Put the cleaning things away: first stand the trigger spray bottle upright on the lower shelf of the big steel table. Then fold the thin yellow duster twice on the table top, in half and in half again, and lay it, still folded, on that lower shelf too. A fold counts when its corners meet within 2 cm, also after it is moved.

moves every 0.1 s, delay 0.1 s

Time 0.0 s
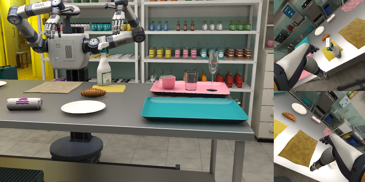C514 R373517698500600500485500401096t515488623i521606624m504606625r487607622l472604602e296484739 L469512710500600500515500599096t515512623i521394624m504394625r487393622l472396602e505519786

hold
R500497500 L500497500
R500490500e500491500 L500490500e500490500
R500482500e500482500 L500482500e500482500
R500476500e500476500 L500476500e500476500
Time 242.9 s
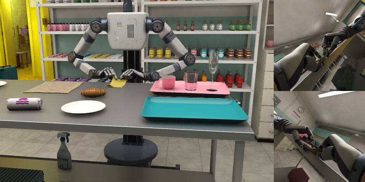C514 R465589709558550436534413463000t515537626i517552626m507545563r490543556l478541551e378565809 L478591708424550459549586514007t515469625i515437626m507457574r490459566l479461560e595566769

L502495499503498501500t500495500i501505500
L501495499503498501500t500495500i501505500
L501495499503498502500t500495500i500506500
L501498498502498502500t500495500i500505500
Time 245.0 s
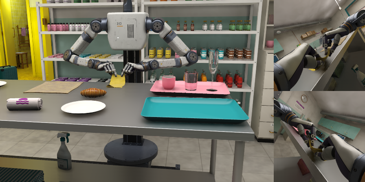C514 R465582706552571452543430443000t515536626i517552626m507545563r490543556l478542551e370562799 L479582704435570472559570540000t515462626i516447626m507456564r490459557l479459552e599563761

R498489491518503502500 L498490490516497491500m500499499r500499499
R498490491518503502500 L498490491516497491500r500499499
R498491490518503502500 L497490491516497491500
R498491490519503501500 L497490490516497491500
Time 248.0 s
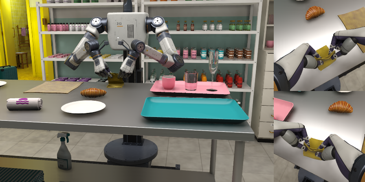C514 R460578679556575535493547412000t514536626i517552626m507545563r490543556l478542551e387564744 L474578677459575552522453586000t514462626i516447626m507455563r490457556l478458551e565564714

hold
hold
R500502497502500500500 L500503498501498500500
R500505494503500499500 L501506496503497500500
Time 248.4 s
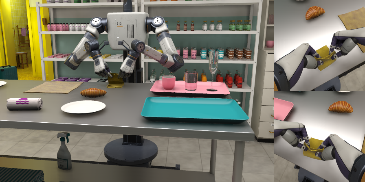C514 R460578679556575536493547412000t514536626i517552626m507545563r490543556l478542551e387564745 L474578677459575552522453586000t514462626i516447626m507455563r490457556l478458551e565564714

R500508491505499499500 L501509494505495499500
R500510489506499499500 L500512492506494499500
R499511487506499500500 L500513491506493499500
R499511487506500500500 L500514491507492499500
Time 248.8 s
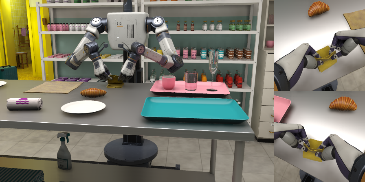C514 R460582676556571542494554416000t514536626i517552626m507545563r490543556l478542551e389564742 L474582675455571554516447583000t514462626i516447626m507455563r490457556l478458551e564565714

R499510488506500500500 L500512492506493499500
R500509491505500499500 L500511494505494499500
R499507493504499499500 L500508495503495499500
R500505495503499500500 L500506497503496499500
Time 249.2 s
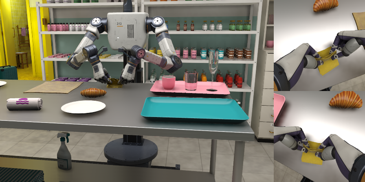C514 R460585672557567547495560420000t514536626i517552626m507545563r490543556l478541551e392563737 L474587672451567555507440580000t514462626i516447626m507455563r490457556l478458551e562566715

R500503497 L500503498
R500501499
hold
hold
R498498498497500501500t502520493i502483493m500500501r500500501 L501498499497501499500t502482493i503517493m500500501r500500501
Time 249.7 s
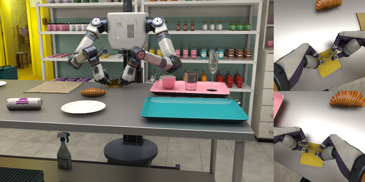C514 R460587671556567549495562421000t514536626i517552626m507545563r490543556l478542551e394562736 L474588671450567555505438579000t514462626i516447626m507455563r490457556l478458551e561566715

R498497497495500502500t501505497i500499498m500499505r500498503l500499501 L502497497495502499500t501496497i501502498m500501505r500501504l501502502
R497497497494499502500t500489499i497516500m500499509r500499505l501498506 L503497496494502499500t501513499i499483501m500501509r500502508l500501504
R497497497495499502500t500482499i493524500m500501508r500499505l500498505 L503497496494501499500t501519499i499478500m500499507r500501505l500502505
R497496496494499502500t501481500i496522499m500500506r500499504 L502496496494501499500t500519500i499480500m500500506
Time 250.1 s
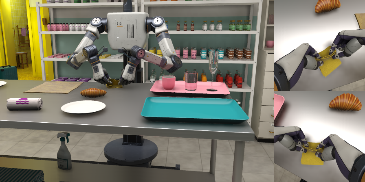C514 R459586670554570546495557418000t515537624i519555625m507544568r490541559l478540553e393562736 L475587670452570552506443582000t515463624i516444626m507456568r490459560l478460553e562566714

R498496496494499502500t500490500i498510499r500500502l500500502 L502496497494501499500t499510500i499491499r500500502l500500502
R498497496495499502500m500499502r500500502 L502497496494501499500t500503500i500498499l501500502
R498497496495499502500r500500502l501500502 L502497496494501499500r500500502
R498497496494499502500i500499500r500500502 L502497496494501499500r500500502l500500502
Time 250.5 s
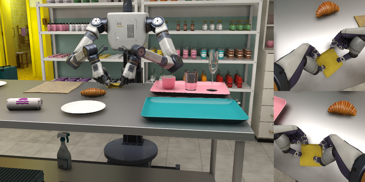C514 R458585668552575541494550414025t515519624i515575625m507544574r490541563l478539557e392561737 L476586668454575547506450586025t515481624i515425625m507456574r490459564l478460557e564565714

R498497497494499502500r500500502l500500502 L503497497495501499500l500500502
Rl500500501 L502498498497500499500r500501501
R499499499r500499501
hold
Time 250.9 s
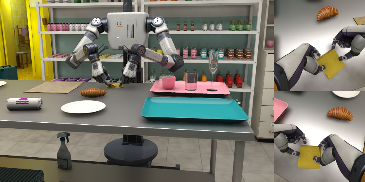C514 R457584666550579536494544410025t515519624i515574625m507543574r490541565l478539559e391561737 L477585667456579542506456590025t515481624i515426625m507456574r490459566l478461559e565564714

hold
R495494493500500501500 L504494493499500500500t500505500i500495500
R491487487498500502500 L508487486498501500500
R493480489494500505500 L512480485494503500500
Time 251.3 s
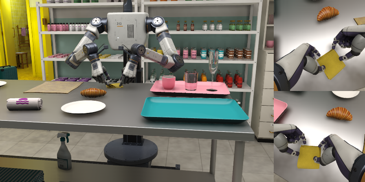C514 R457583665549579536494544410025t515519624i515574625m507543574r490540566l478539559e390560736 L478584666456580541505456590026t515482624i515425625m507456574r490460566l479461560e565564714

R498478496490500508500 L514476489491505500500
R503477504488500511500 L517472494487507500500
R508481509487501513500 L520471499486508501500
R513490514489502516500 L527472504486509501500
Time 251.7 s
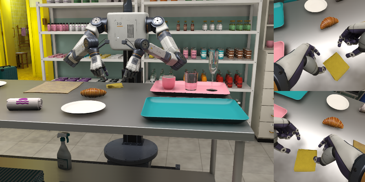C514 R455575662541588525491532406025t515519624i515574625m507543574r490540566l478539559e389557734 L483575661459584534511467594032t515486624i515421625m507456574r490460566l479461560e570560711

R517500519491502517500 L533475508487509502500
R520505521493502517500 L538477511488508502500
R521507522493502516500 L540478513489508502500
R518506520494502514500 L536480513491507502500
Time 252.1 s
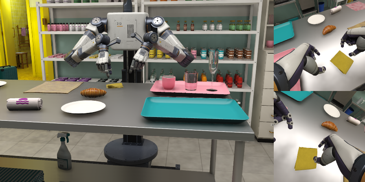C514 R460573669520597510483514402025t515519624i515574625m507543574r490540566l478539559e392557732 L496565664461589522523486596032t515486624i515421625m507456574r490460566l479461560e584555717

R514505517495502512500 L529484511493506502500
R511504512496501510500 L522488508495505502500
R508504508497501507500 L516491505496504501500
R505503504499501504500 L509495502
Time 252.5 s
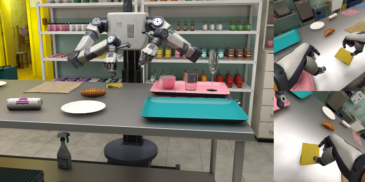C514 R465576676503600501479502402025t515519624i515574625m507543574r490540566l478539559e397558729 L509557669460591515532498595032t515486624i515421625m507456574r490460566l479461560e599549727

hold
L500501500500500500500
R499500500
L500500500
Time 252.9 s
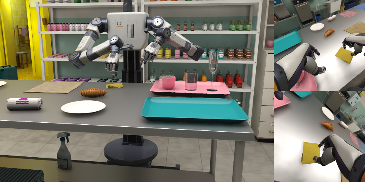C514 R467576677500600500478500403025t515519624i515574625m507543574r490540566l478539559e399559729 L511556669460591514534500594032t515486624i515421625m507456574r490460566l479461560e601547729

R499505498499499500500
R498514495497499501500
R497521493
R497523495e495503507
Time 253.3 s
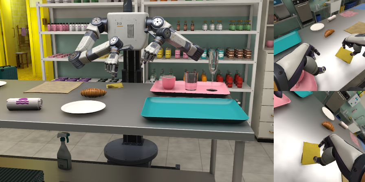C514 R466579676499600498479498402025t515519624i515574625m507543574r490540566l478539559e398559730 L511556669460591514534500594032t515486624i515421625m507456574r490460566l479461560e601547729

R498521496501500499500
R500517499502500499500
R500511500503500499500
hold
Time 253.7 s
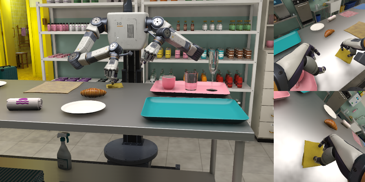C514 R465587674500600499479499402025t515519624i515574625m507543574r490540566l478539559e397561732 L511556669460591514534500594032t515486624i515421625m507456574r490460566l479461560e601547729

hold
hold
R500500500
R500502500
R500504500
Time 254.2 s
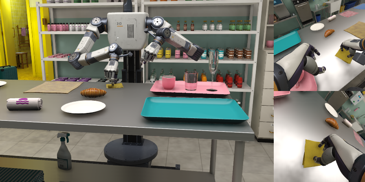C514 R465588675500600500479500402025t515519624i515574625m507543574r490540566l478539559e397561733 L511556669460591514534500594032t515486624i515421625m507456574r490460566l479461560e601547729

R500506500
R500506500
R500506500
Rt501504500i500498500
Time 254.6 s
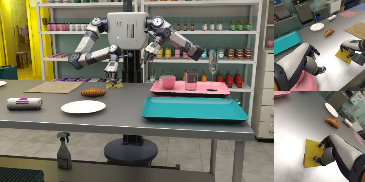C514 R466589675500600500479500402025t515519624i515574625m507543574r490540566l478539559e397561733 L511556669460591514534500594032t515486624i515421625m507456574r490460566l479461560e601547729

Rt501508499i500494499m500500498r500500498l501500498
Rt501511499i501491499m500500497r500500497
Rm500500497r500500497l501500497
Rt501505500i500497500m500500497r500500497
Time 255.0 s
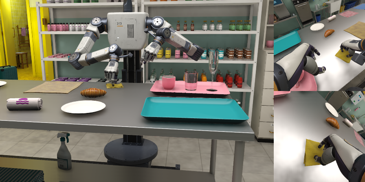C514 R466590675500600501479501402016t515524624i516568624m507543572r490540564l479539557e397562733 L511556669460591514534500594032t515486624i515421625m507456574r490460566l479461560e601547729

Rm500500497r500500497l500500498
Rt500501500i499501500m500500497l500501498
Rr500501499
R499505501500498501500t501500501i500502501m500500501r500501500l500500501
R498504502500495501500r500501502
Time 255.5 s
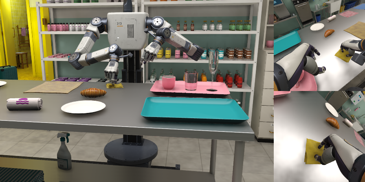C514 R466590675500600501479501402014t515526624i515567624m507543568r490540561l479540554e397562733 L511556669460591514534500594032t515486624i515421625m507456574r490460566l479461560e601547729

R496504504500491501500t500499501m500500503l500500502
R495505506500488500500t499499500r500500502l500500502
R495505508500485500500i499499500m500500502
R494504510500483500500r500499502
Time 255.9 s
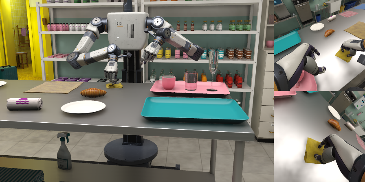C514 R465589676500600500490500401013t517528624i516569625m507543571r490541563l478540557e393560734 L511556669460591514534500594032t515486624i515421625m507456574r490460566l479461560e601547729

R494504510500481500500m500500502l501500501
R494504510500481500500
R495505510500481500500
R495504510500482500500
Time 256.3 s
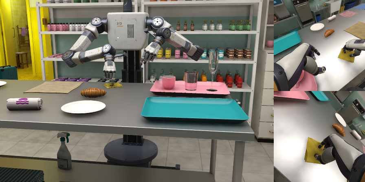C514 R463589679500600500515500401012t516529623i515569625m507543572r490540564l479540558e384557738 L511556669460591514534500594032t515486624i515421625m507456574r490460566l479461560e601547729

R494504510501482501500
R494504509501482500500
R495504509500481500500
R495504510500482500500
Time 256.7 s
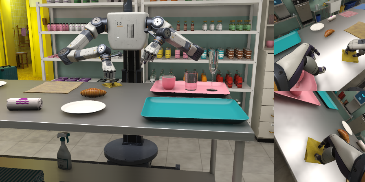C514 R461590683500600500539500408011t516530623i514570625m507543573r490540565l479540558e377553741 L511556669460591514534500594032t515486624i515421625m507456574r490460566l479461560e601547729

R495504510501483500500
R495504508501486500500
R496504506500488500500
R497504505500491500500
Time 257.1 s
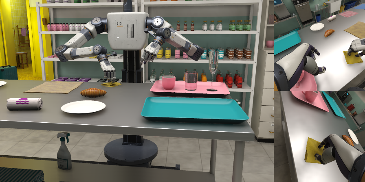C514 R459590686500600500559500420011t515530623i514570625m507543573r490540565l479540558e371549743 L511556669460591514534500594032t515486624i515421625m507456574r490460566l479461560e601547729

R498504504501494500500
hold
hold
hold
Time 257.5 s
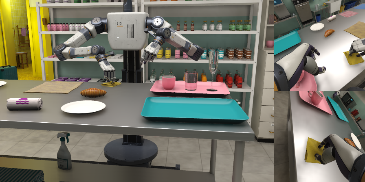C514 R458590687500600500566500425011t515530623i514569625m507543573r490540565l479540558e369547744 L511556669460591514534500594032t515486624i515421625m507456574r490460566l479461560e601547729

R498504502500498500500
R497504504500494500500
R496505506500490500500
R495504507501487500500
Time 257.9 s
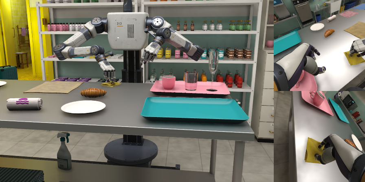C514 R458590688500600499570500429011t515530623i514569625m507543573r490540565l479540558e368546745 L511556669460591514534500594032t515486624i515421625m507456574r490460566l479461560e601547729

R494504508501485500500
R493504509501483500500
R493504509500482501500
R493504509500482500500
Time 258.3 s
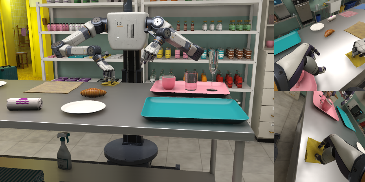C514 R456590691500600500584500446011t515530623i514569625m507543573r490540565l479540558e365542745 L511556669460591514534500594032t515486624i515421625m507456574r490460566l479461560e601547729

R494504509501482500500
R494504509501482500500
R494504509501481500500
R493504510501481500500i501499500
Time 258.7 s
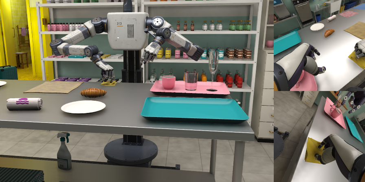C514 R454590694500600499595500468011t515530623i514569625m507543573r490540565l479540558e363538745 L511556669460591514534500594032t515486624i515421625m507456574r490460566l479461560e601547729

R493504510501482500500
R493504509500482501500
R493504509500482501500
R494504509501481500500
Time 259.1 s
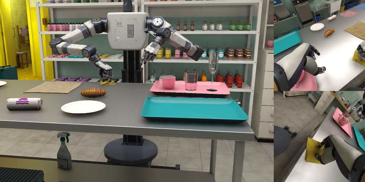C514 R451590697499600499600501493011t515530623i515569625m507543573r490540565l479540558e362536745 L511556669460591514534500594032t515486624i515421625m507456574r490460566l479461560e601547729

R494504509501482500500
R494504509501482500500
R494504509501483500500
R494504508501485500500
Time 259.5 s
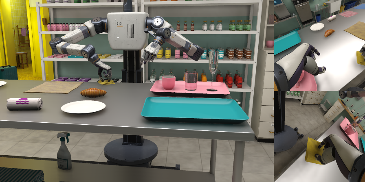C514 R449590701500600499598501518012t514529623i515569625m507543573r490540565l479540558e362536744 L511556669460591514534500594032t515486624i515421625m507456574r490460566l479461560e601547729

R495504507501488501500
R497504505501491501500
R498504504501494500500
hold
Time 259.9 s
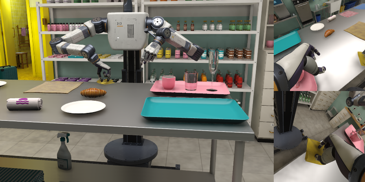C514 R448590703499600499594501533012t514529623i515569625m507543573r490540565l479540558e363536742 L511556669460591514534500594032t515486624i515421625m507456574r490460566l479461560e601547729

hold
hold
hold
R499498501
R499492501
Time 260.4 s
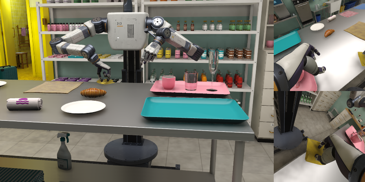C514 R447589703499600500594501534012t514528623i515569625m507543573r490540565l479540558e363536742 L511556669460591514534500594032t515486624i515421625m507456574r490460566l479461560e601547729

R499487500500500500500
R500485500t500493501i499505500m499500502r500500502l500500501
R500489500t500492501
Ri500505500
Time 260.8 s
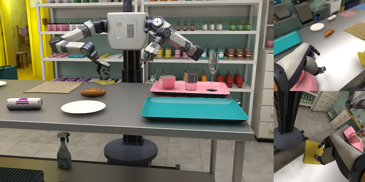C514 R447584703499600500594501534018t515524624i515571625m506543574r490540566l479540559e363534742 L511556669460591514534500594032t515486624i515421625m507456574r490460566l479461560e601547729

Ri500502500l500499501
hold
hold
R501492499499501499500t501490500i500510500
R502484498498504498500t501488500i500513500
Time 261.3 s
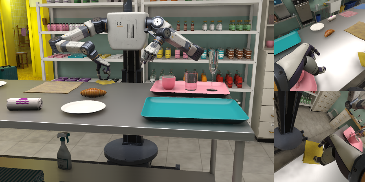C514 R447584703499600500594501534024t515519625i515574625m506543575r490540566l479539560e362534742 L511556669460591514534500594032t515486624i515421625m507456574r490460566l479461560e601547729

R501486497496508496500
R500494496494511494500
R499499495492513493500i500501500
R500500494492515493500
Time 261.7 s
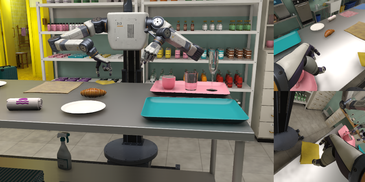C514 R448579702504600494597497525042t515508625i515587625m506543575r490540566l479539560e360532746 L511556669460591514534500594032t515486624i515421625m507456574r490460566l479461560e601547729

R500500495492516493500
R500499495491515492500t499500500
R500499495491515492500
R500500495491515492500
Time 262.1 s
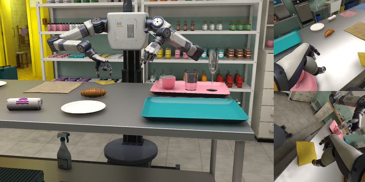C514 R448579699512597481599488504043t515507625i515587626m506543575r490540566l479539560e355533755 L511556669460591514534500594032t515486624i515421625m507456574r490460566l479461560e601547729

R500500495492516493500
R500500495492516493500
R501499495491515492500
R501500495491515492500
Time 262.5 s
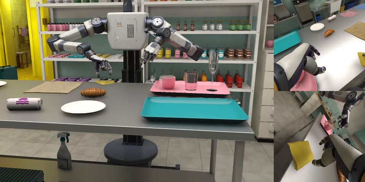C514 R448579696517593467596477484043t515507625i515587626m506543575r490540566l479539560e353533764 L511556669460591514534500594032t515486624i515421625m507456574r490460566l479461560e601547729

R501500495491515492500
R501500495491515492500
R499499495491515492500
R495498497491515492500
